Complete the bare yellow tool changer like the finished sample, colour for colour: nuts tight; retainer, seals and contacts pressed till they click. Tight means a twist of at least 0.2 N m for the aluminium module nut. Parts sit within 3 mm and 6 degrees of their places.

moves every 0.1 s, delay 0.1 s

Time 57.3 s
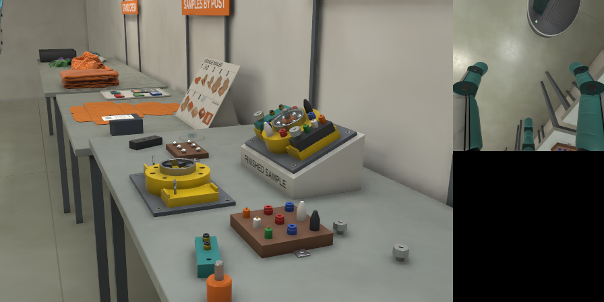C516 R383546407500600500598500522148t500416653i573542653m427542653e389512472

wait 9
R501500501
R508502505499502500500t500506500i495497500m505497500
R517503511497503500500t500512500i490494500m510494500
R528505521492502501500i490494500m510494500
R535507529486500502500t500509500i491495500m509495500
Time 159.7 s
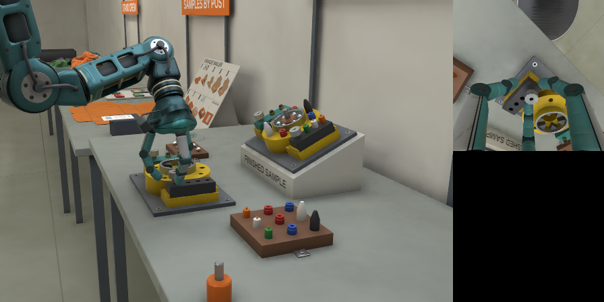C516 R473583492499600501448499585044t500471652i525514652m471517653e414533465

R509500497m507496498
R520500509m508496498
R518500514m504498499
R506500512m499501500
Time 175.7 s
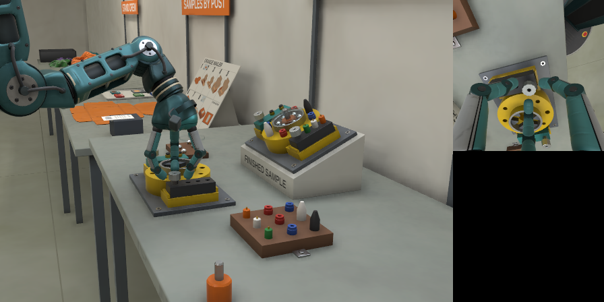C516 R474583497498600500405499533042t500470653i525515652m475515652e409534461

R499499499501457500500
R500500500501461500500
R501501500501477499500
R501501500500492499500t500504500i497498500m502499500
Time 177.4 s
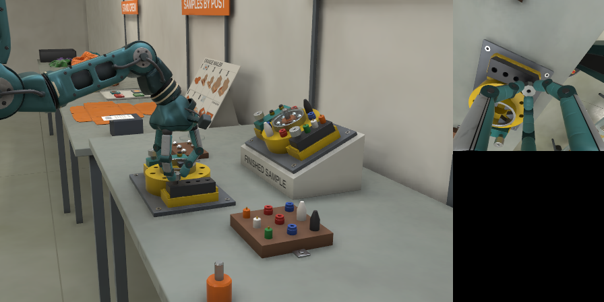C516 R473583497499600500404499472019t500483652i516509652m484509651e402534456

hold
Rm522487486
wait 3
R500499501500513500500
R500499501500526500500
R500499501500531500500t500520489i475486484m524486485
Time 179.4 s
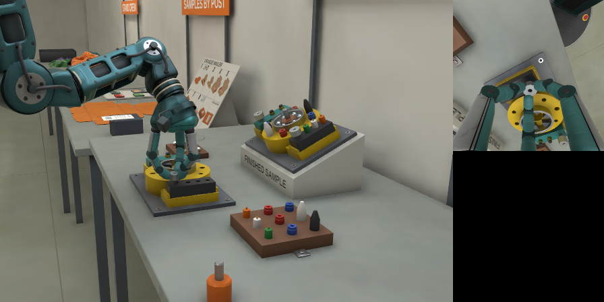C516 R474583497500600500421500561017t500485651i517510652m486508651e412534464

Rt500523486i468481476m527485481
Rt500512494i483490491m514492492
Rt500499500i499500500m501500500
Ri501500500m499500500
Rt500499500i501501500m499501500
R499501500t500499499i501501499m499501499
R499499499t500498499i502501499m498501499
R501490499t500490500i508504500m491505501
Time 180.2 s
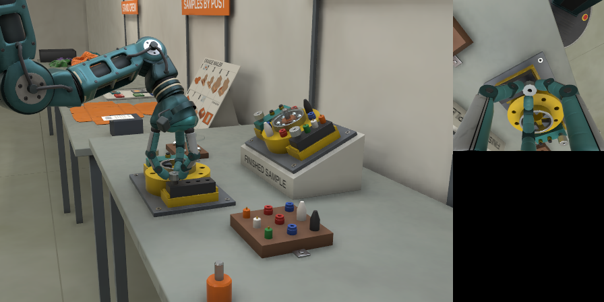C516 R474583497499600500421499561022t500482652i519511653m484509651e412534464

R506480497500498500500t500495500i501500500m496503501
R523481490500493500500t500498501m498501501
R539490482500488500500m502499501
R549498477500485499500t500502501i498499500
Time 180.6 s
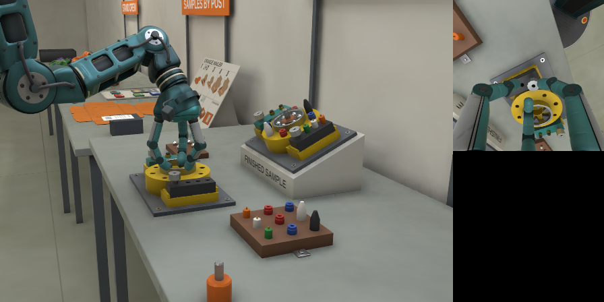C516 R478577495499600500418499557033t500475652i522513652m479512652e414533465

R552504476500484499500
R553508475500484499500
R553510474500484499500
R550513476500485499500
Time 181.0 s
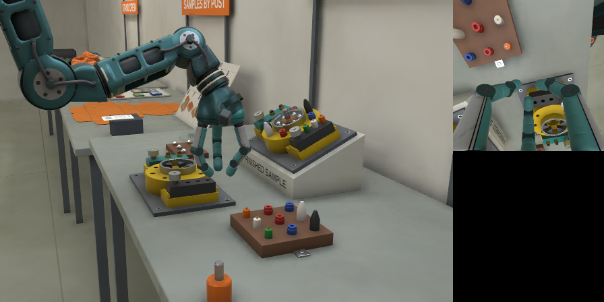C516 R500578485499600500407499537029t500477653i520512652m480511652e424532466

R545516479500486499500
R534522485500490499500
R521525491500494498500
R509522496
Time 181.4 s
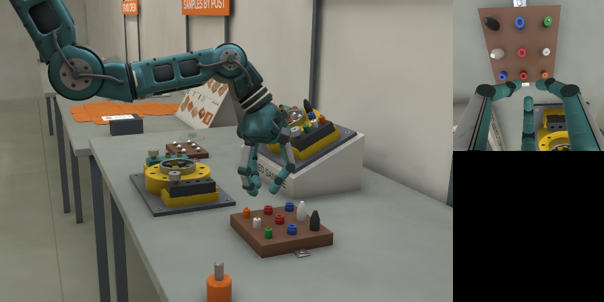C516 R518585476499600500402499518029t500477653i520512652m480511652e437527465

R501517500500499499500t500503500i498499500m502499500
R499509501t500505500i496498500m504497500
R500503501t500505500
R500501500t500505500i496498500m504497500
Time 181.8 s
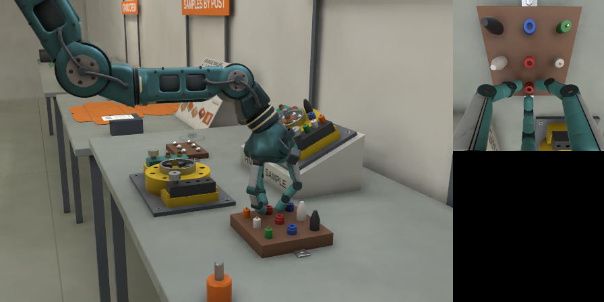C516 R521593475500600500401500515025t500480653i519511652m482511653e440526464

Rt500505500i496498500m505497500
Rt500505500i496498500
Rt500505500i496498500m505497500
Rt500500499i500500499m505497500
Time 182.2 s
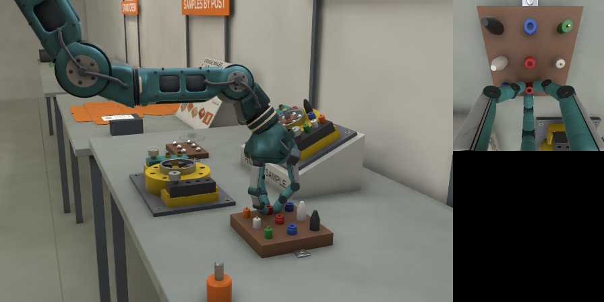C516 R521593475500600500401500515014t500485653i515509653m487507653e439526464

Rt500503498i496498498m504498498
Rt500509496i489493494m510494494
Rt500512494i485491492m513493491
Rt500511495
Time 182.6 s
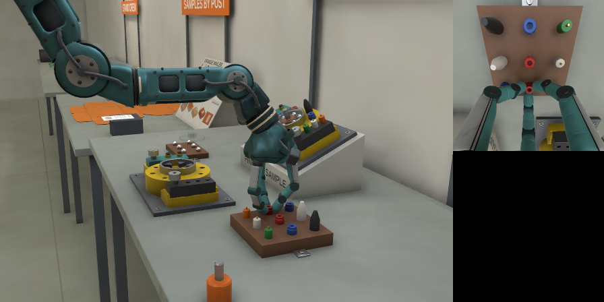C516 R521593475500600500401500516011t500487652i514508652m489506653e439526464

hold
R500501500m511494493
hold
Ri486491492
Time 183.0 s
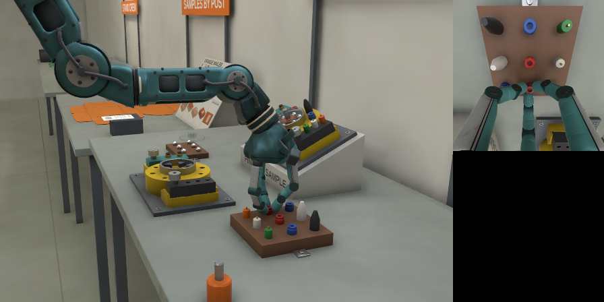C516 R521593475500600500401500515009t500488652i514508652m490506652e439526464

Rt500511495i484490491m513493492
Rt500509495i486491492m511494493
Rt500511495i484490491m513493492
R499495500t500513493i481488489m516492490
R499486501t500514493i480488488m517491490
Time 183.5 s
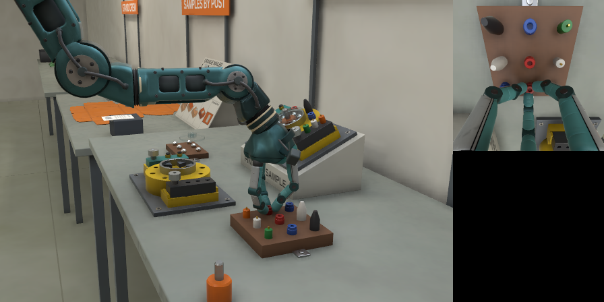C516 R521593475500600500401500516009t500488652i514508652m490506652e439526464

R495478510500503500500t500509495i486491492m511494494
R485475524500509500500i486491492m511495494
R475478536500513500500t500510495i485490491m512494493
R470484543500515500500t500512494i483489490m514493491
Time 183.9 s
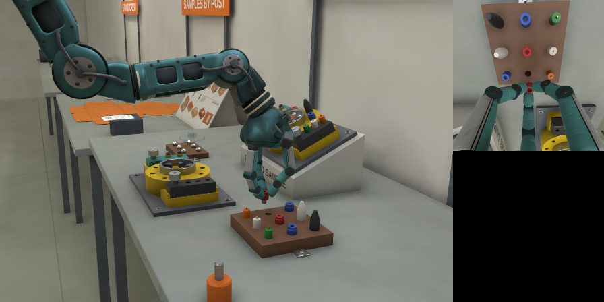C516 R518585480500600500402500522009t500488652i514508652m490506652e437527466

R469489546500516501500t500513493i481488488m516492490
R468491546500517501500t500514493i481488488m517492490
R468492546500517501500i480488488m516492490
R468493547500517501500i480487488m516492490
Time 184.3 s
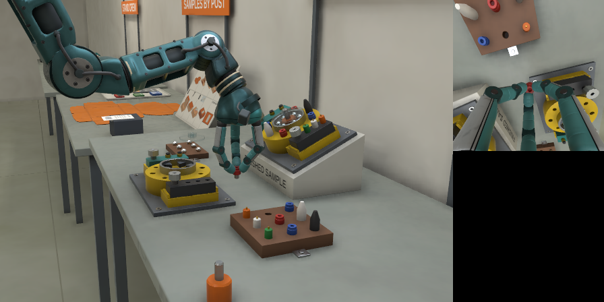C516 R504579499501600500410500544009t500488652i514508652m490506651e432528473

R468494546500517501500i481488488m516492490
R468492547500517500500t501513493i481487488m517492490
R469494546500517501500t501513493i481487488m517492490
R471496544500516501500t501513493i481487487m517492490
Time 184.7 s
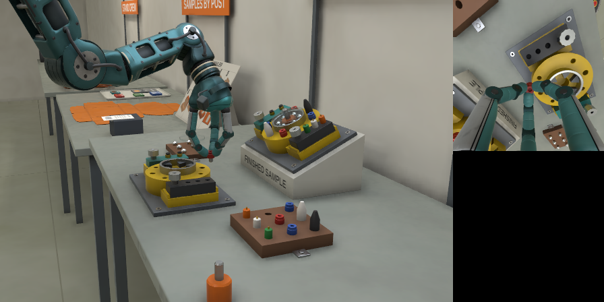C516 R491576519501600500424501565009t500489652i514508652m490506651e430526484

R476503537500513501500t501513493i481487487m516492490
R481510529500510501500t501513493i481487487m516493490
R488514518501507501500t501511494i484489490m514494492
R496515507t501510495i485490491m512495493
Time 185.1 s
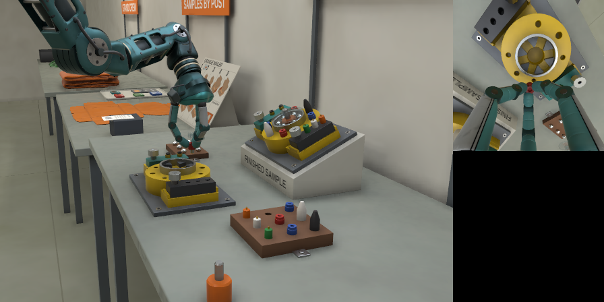C516 R480577535500600499439501579009t500489652i514508652m490506651e431521495

R499511501t501509495i486490491m511496494
R500505499t501509495i485490491m511496494
Rt501509496i485490491m511496494
Rt501509496i485490491m511496494
